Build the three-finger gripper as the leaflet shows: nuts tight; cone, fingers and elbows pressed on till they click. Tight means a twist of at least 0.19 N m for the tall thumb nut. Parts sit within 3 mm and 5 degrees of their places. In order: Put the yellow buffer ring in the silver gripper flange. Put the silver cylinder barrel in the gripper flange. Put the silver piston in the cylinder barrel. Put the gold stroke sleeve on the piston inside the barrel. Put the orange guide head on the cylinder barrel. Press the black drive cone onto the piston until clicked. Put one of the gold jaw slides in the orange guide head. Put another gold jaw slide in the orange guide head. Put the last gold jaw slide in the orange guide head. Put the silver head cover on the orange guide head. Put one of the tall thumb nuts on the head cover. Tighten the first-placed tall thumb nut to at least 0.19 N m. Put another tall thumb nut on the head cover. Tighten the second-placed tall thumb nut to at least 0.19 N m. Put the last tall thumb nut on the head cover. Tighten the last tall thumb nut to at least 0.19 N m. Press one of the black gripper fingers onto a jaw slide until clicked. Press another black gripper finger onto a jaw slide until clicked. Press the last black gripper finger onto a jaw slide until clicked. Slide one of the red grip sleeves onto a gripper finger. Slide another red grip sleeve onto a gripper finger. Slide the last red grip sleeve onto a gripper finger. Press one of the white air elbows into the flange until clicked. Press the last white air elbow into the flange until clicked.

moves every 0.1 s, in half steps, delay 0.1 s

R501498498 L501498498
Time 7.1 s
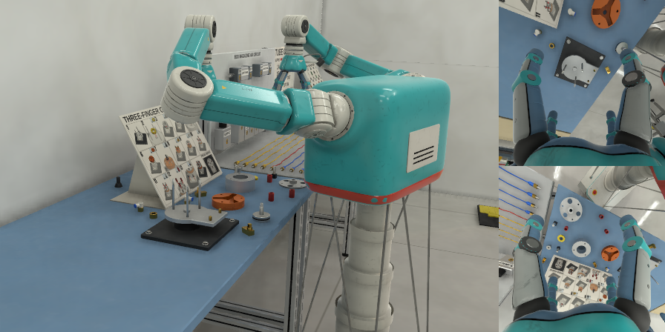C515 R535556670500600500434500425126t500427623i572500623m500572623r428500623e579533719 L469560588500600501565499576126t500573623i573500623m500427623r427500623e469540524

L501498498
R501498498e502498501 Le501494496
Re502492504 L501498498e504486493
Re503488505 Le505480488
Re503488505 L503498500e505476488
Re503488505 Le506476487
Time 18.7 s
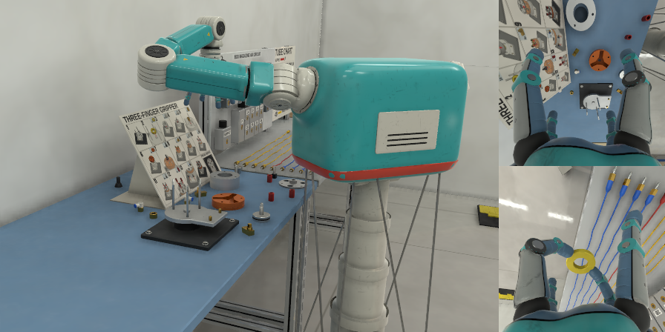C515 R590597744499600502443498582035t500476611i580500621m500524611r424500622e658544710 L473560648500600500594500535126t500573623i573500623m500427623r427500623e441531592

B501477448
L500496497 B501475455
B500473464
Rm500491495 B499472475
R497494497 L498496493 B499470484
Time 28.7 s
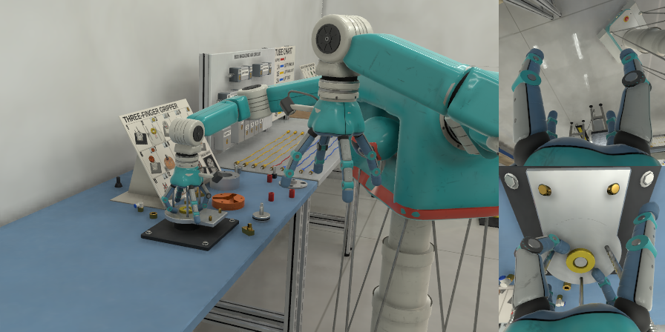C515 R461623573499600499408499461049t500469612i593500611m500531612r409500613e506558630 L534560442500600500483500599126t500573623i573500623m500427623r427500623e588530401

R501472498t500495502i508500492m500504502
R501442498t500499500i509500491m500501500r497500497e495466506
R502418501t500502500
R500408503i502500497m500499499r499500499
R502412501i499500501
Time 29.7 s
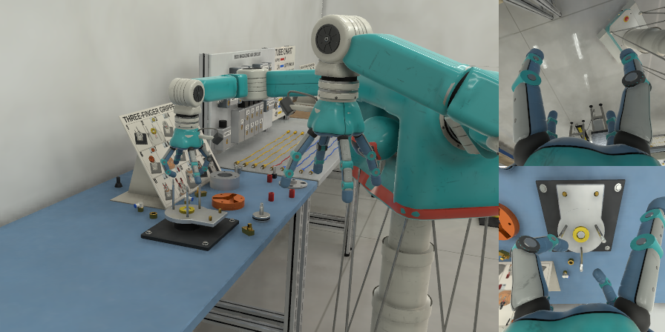C515 R461598573499600500408499461054t500467614i596500608m500533613r404500608e504545632 L534560442500600500483500599126t500573623i573500623m500427623r427500623e588530401

Ri501500499
hold
Rt500495503i497500502m500505504r503500503
Rt500486508i490500508m500517510r510500508
Rt500470509i483500511m500528510r518500512
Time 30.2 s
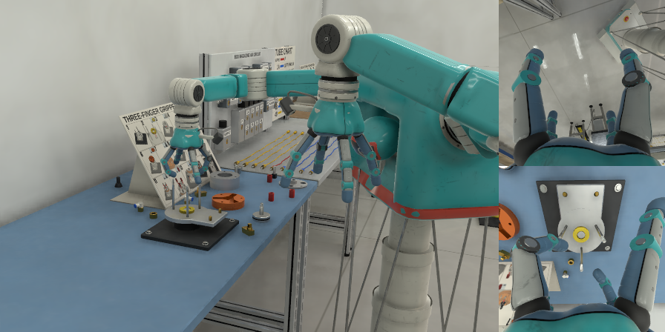C515 R462598573499600500408499461060t500464616i593500611m500537616r405500610e504545632 L534560442500600500483500599126t500573623i573500623m500427623r427500623e588530401

Rt500468505i482500510m500531505r520500512
Rt500477501i487500506m500520501r515500508
Rt500489499i495500502m500512499
hold
Ri503500498
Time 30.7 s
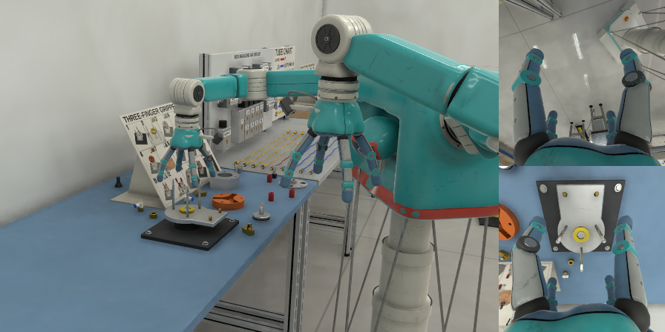C515 R462598573499600500408499461126t500428623i570500626m500571623r426500623e504545632 L534560442500600500483500599126t500573623i573500623m500427623r427500623e588530401

R503494503t500503500i500500497m500497500r504500500
R505492512t500507501i496500499m500493502r507500502
R508490528t500503500i500500497m500498500r502500500
R511488554t500506502i495500501m500491503r508500503
R516484580t500513502i482500503m500479503r520500503
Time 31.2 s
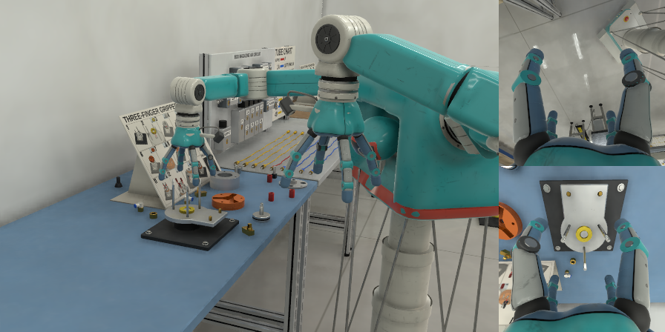C515 R462597576499600500408499461122t500433624i566500625m500568624r432500624e505545635 L534560442500600500483500599126t500573623i573500623m500427623r427500623e588530401

R522488603500502500500t500501500i499500500m500499500r501500500e535486588
R527496616t500493498i508500497m500508497r493500497e547482599
R527506621500504500500i512500496
R527512621
R526516620r497500499
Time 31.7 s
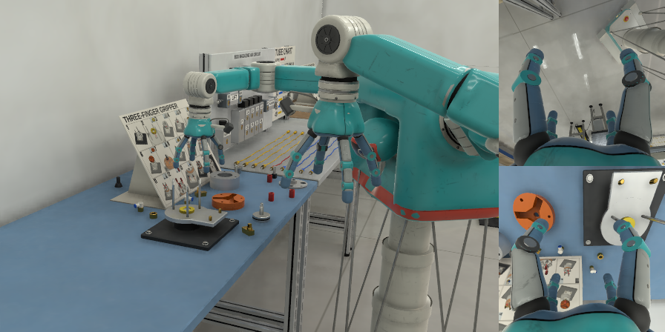C515 R468597603499600500407499462120t500432624i566500624m500566624r434500624e515542658 L534560442500600500483500599126t500573623i573500623m500427623r427500623e588531401

R527522619501502498500
R527526619501504498500
R526530617500504500500
R524536616
R525540614500502500500e555484537
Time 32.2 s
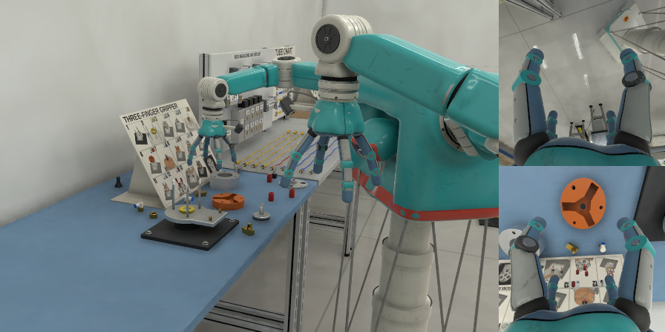C515 R475604635499600500406499465124t500431623i569500623m500568623r432500623e533539677 L534560442500600500483500599126t500573623i573500623m500427623r427500623e588531401

R525544612e550484530
R523548607500504500500
R521550595
R517546578500502500500
R512536553
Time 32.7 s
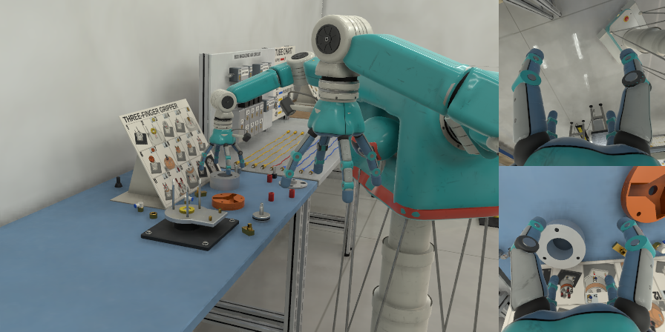C515 R481616664499600500406499467124t500431623i569500623m500568623r432500623e546537685 L534560442500600500483500599126t500573623i573500623m500427623r427500623e588530401

R508522531
R502508513
hold
hold
hold
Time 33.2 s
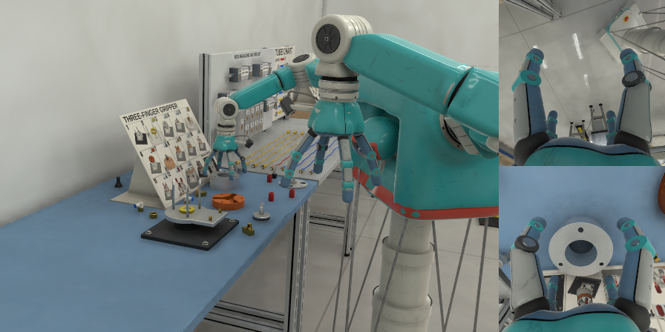C515 R483622672499600500406499467124t500431623i569500623m500568623r432500623e547539686 L534560442500600500483500599126t500573623i573500623m500427623r427500623e588530401

hold
hold
hold
hold
R500506500
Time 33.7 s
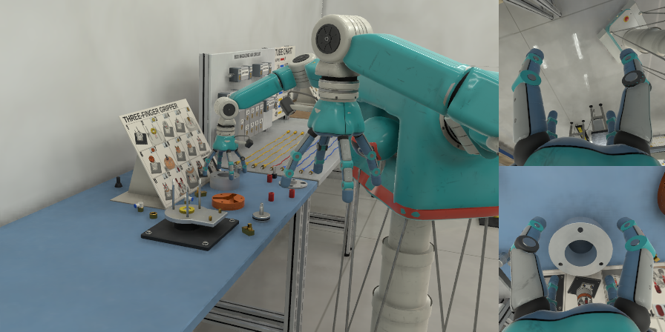C515 R483622672499600500406499467124t500431623i569500623m500568623r432500623e547539685 L534560442500600500483500599126t500573623i573500623m500427623r427500623e588530401

R500516500
R502524501
R500526503
R502522501
R503514500
